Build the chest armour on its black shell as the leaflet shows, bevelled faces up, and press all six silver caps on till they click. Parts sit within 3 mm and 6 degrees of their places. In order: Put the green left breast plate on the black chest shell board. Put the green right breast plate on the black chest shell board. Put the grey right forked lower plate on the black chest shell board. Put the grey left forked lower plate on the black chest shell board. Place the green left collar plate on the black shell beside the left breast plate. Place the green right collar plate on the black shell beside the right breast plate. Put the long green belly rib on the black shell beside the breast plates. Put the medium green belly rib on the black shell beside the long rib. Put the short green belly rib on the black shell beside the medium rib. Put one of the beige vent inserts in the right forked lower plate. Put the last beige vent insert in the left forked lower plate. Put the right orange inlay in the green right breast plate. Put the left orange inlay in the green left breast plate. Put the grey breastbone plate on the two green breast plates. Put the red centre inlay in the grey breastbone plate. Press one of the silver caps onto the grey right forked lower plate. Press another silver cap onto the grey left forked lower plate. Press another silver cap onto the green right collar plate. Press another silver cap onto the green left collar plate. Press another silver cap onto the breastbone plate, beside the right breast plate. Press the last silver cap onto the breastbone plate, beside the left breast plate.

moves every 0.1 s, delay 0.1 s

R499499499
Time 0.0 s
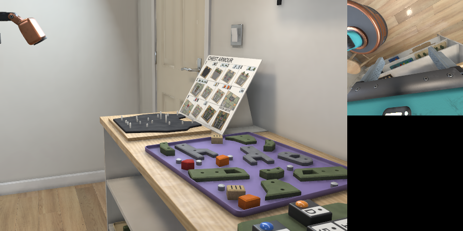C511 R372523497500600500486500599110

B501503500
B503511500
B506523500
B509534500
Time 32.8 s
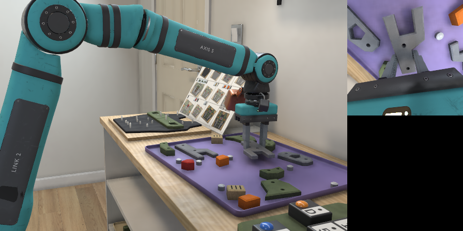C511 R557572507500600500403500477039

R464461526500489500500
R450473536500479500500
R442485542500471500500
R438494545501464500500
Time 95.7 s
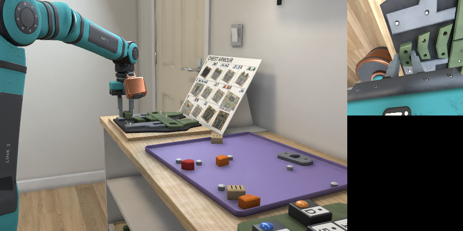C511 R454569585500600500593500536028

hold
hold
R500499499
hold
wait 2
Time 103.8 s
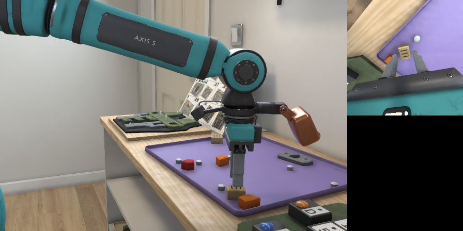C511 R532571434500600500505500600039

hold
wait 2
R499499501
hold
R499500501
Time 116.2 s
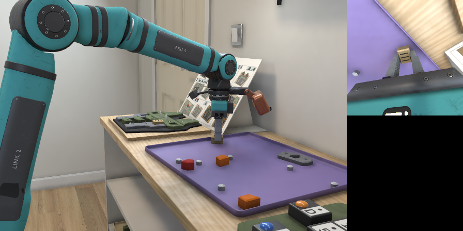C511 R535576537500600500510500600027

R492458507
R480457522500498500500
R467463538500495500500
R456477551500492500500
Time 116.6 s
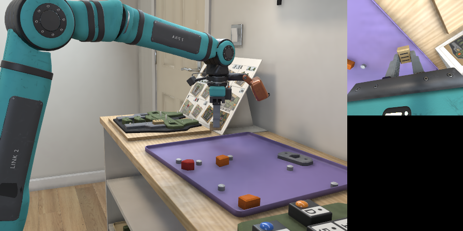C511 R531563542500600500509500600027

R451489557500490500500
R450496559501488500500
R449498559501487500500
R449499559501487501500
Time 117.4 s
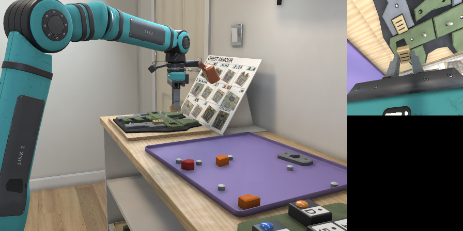C511 R496559583500600500480500598027

R450499559501489501500
R452502556500491501500
R456506551500493501500
R465514540
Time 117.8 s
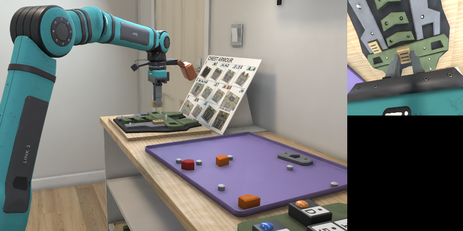C511 R479559604500600499467501595027

R475519528501498500500
R486520515
R493516506
R498509501
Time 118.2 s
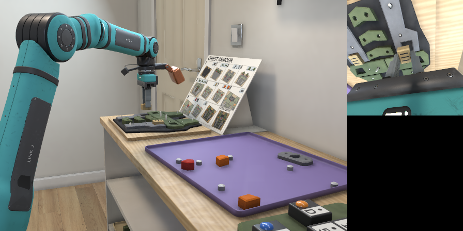C511 R471566614500600500465500594027

hold
hold
hold
R500499499
R500501500500499500500
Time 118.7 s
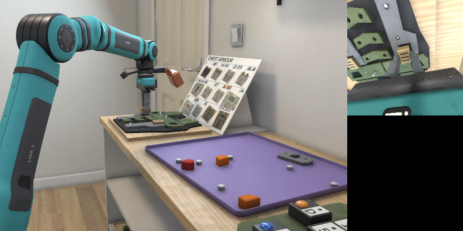C511 R471567614500600500465500594027

R499502502
R499504502
R499504501
R499505499
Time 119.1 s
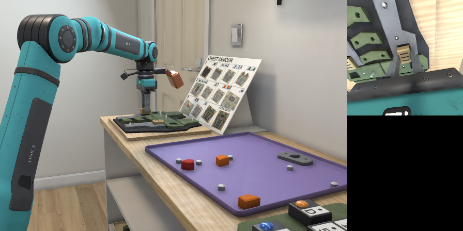C511 R471569615500600500464500593027

R499504499
R499505499
R499505499
R499505499
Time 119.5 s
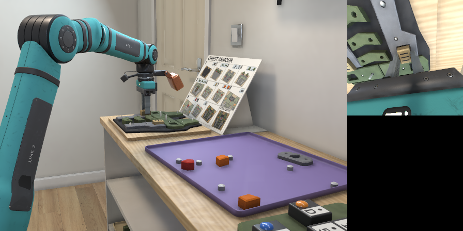C511 R471571615500600500464500593027

R499504499
hold
hold
R500500499500500500515
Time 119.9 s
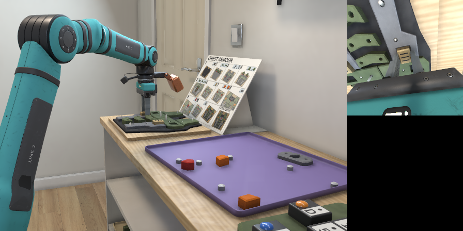C511 R471573615500600500464500593027

R500500499500500500512
hold
R499500499
R499499499
R499491499
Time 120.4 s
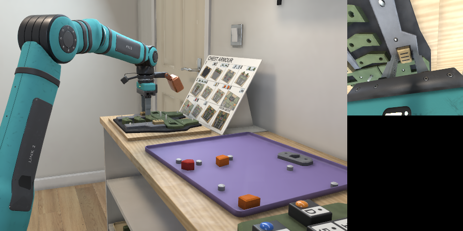C511 R471573615500600500464500593039

R500482497
R505472487
R511469474
R521476454500499500500
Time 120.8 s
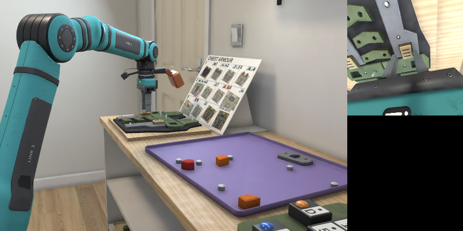C511 R472565611500600500464500593039

R528485438500498500495
R533493428500497500500
R534497425500496500500
R535498424500495500500
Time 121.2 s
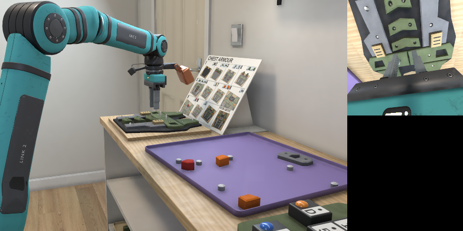C511 R483562588500600500461499592034

R535499424500494499500
R535498423499494499500
R535499423499494499500
R535499423499494500500
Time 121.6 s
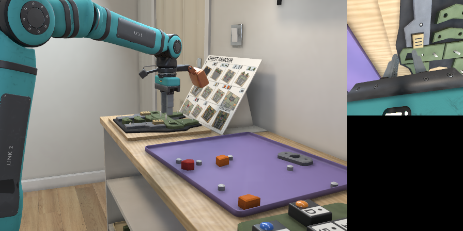C511 R496562562500600500454500589034

R535499424500494500500
R535498424500493499500
R536498424500493499500
R536498423499494499500
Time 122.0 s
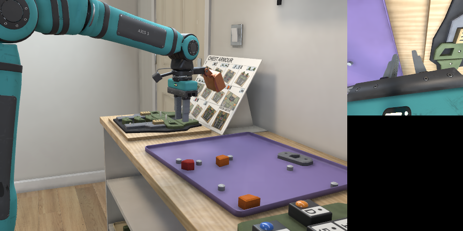C511 R509562535500600501447499585034

R536499423499494499500
R536499423499494499500
R535499424499495499500
R534502427499496500500
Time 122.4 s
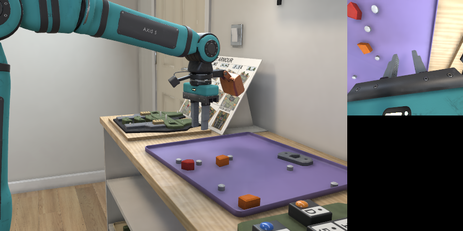C511 R521562509500600501442499581034

R532506433499497500500
R525514446
R518521460
R510522477
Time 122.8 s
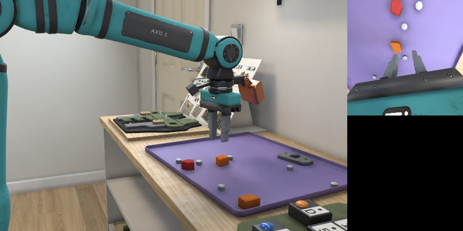C511 R531567489499600501440499580034

R505519489
hold
R500504499
hold
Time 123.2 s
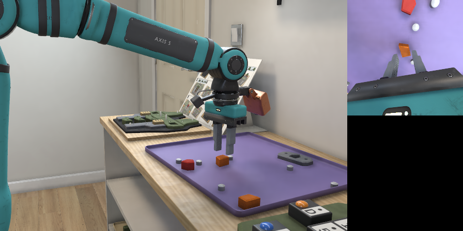C511 R532572486500600500440500580034

hold
hold
R499502499500499500500
R500505499500498500500
R500509499
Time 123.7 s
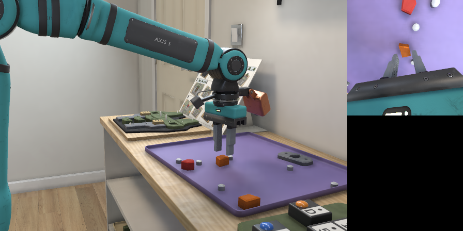C511 R532572486500600500439500579034

R500511499
R499510499
R499507499
R499504499
